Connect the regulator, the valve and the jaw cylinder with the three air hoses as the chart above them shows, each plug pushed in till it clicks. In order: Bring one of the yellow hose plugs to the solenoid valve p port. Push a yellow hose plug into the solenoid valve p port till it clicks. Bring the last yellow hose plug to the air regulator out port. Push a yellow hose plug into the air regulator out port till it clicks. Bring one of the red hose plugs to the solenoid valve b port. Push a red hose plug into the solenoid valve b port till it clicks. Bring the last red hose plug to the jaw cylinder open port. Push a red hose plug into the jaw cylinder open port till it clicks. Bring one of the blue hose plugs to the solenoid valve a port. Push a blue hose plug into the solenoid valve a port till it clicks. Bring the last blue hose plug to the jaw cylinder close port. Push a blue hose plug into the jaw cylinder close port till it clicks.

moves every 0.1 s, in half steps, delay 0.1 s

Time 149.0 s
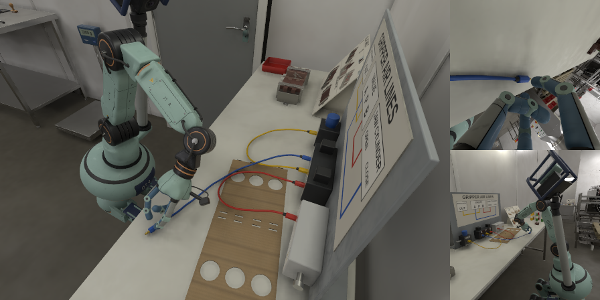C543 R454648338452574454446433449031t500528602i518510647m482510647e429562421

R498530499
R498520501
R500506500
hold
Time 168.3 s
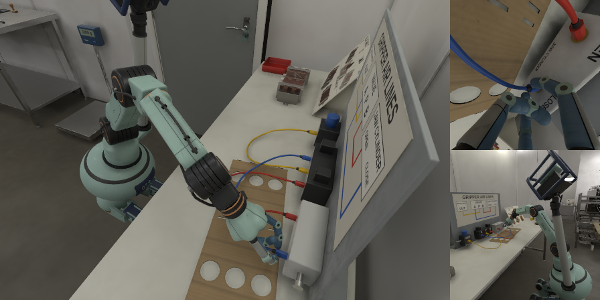C543 R529640313559577474570436469029t500528600i517510645m483511645e440578398

Ri500499502m501499502
Ri497498502
Ri496499501m502500501
hold
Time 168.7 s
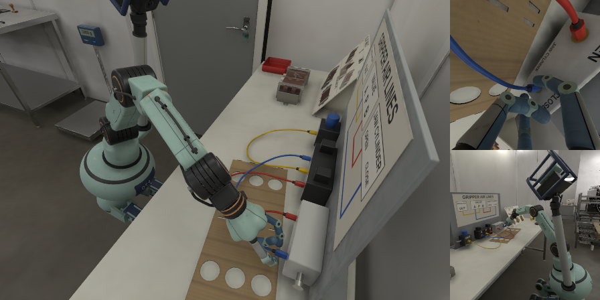C543 R529640313559577474570436469033t500528602i521511646m481510646e440578398

Ri498500500
hold
R498494501
R490470503
R481444508
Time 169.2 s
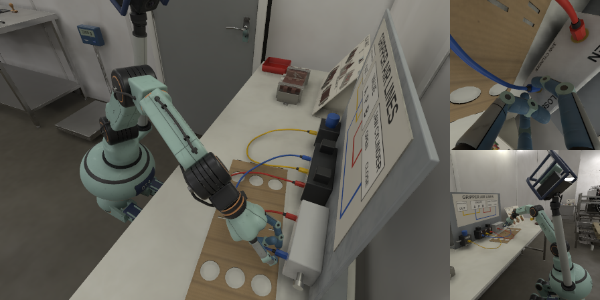C543 R529639313559577474570436469031t500528602i518510647m482510647e440578398

R465424517
R452414521
R439416527
R432426531
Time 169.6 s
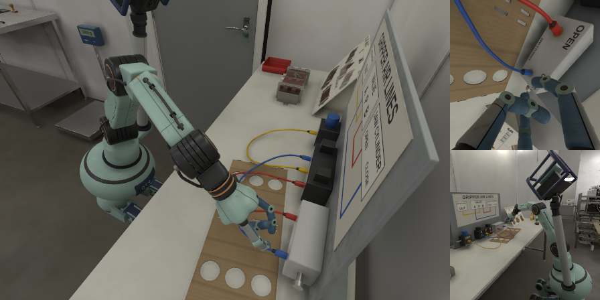C543 R522624316559576474570435470031t500528602i518510647m482510647e434571403

R425432534
R423440534
R434454531
R450466522
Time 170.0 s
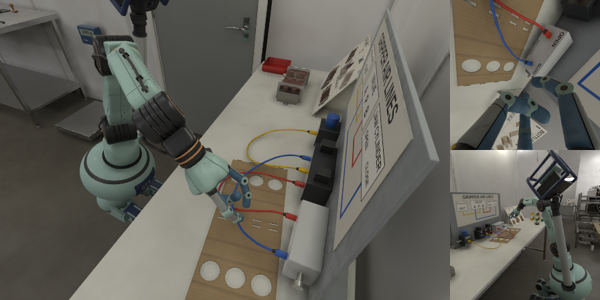C543 R506609323559576473570435470031t500528602i518510647m482510647e425562415

R474482510
hold
R500502500
hold
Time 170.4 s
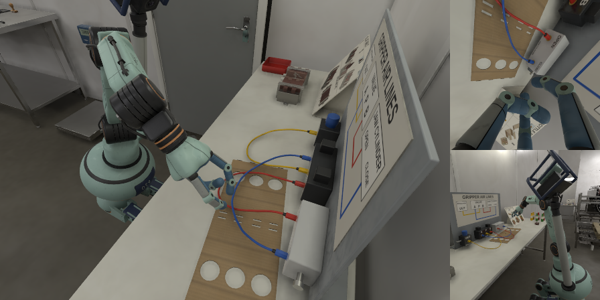C543 R499605326559576474570435470031t500529602i518510647m482510647e422560419

hold
hold
hold
hold
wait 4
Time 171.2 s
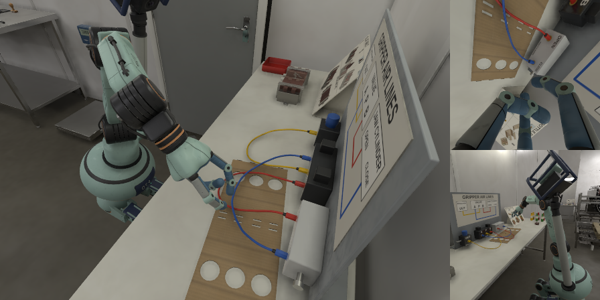C543 R499605326559577474570436470031t500528602i518510647m482510647e422560419

hold
hold
hold
hold
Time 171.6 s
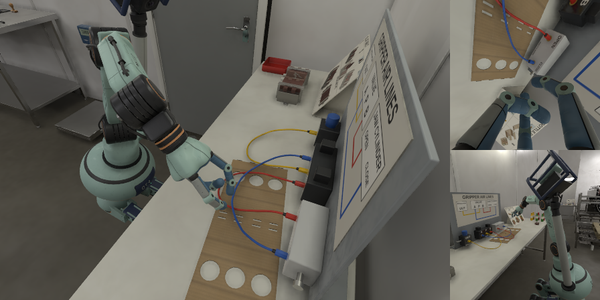C543 R499605326559577474570436470031t500528602i518510647m482510647e422560419

hold
hold
hold
hold
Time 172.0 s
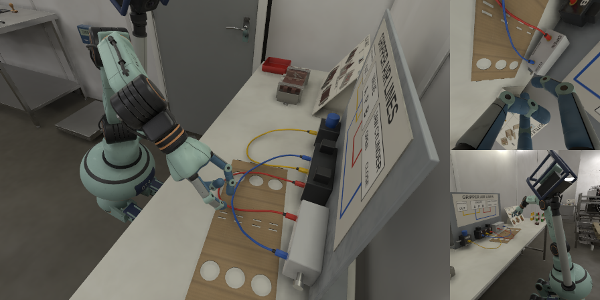C543 R499605326559577474570436470031t500528602i518510647m482510647e422560419

done
